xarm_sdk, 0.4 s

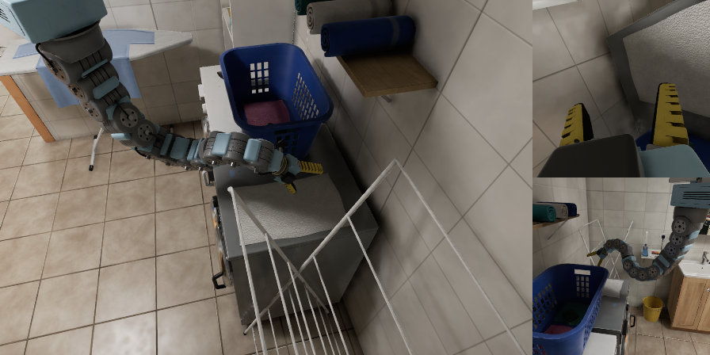R 706 293 206, 48 55 -69, -47 -50 -73, 91. Base. Camera 1006 -329 1041, -39 51 -77, 79 61 1
arm.set_servo_cartesian([705.9, 293.3, 206.0, -133.4, 1.1, -42.1])
arm.set_gripper_position(843)
base.move(0.0, 0.0, 0.0)

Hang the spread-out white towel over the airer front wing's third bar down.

arm.set_servo_cartesian([705.9, 293.3, 166.6, -133.4, 1.1, -42.1])
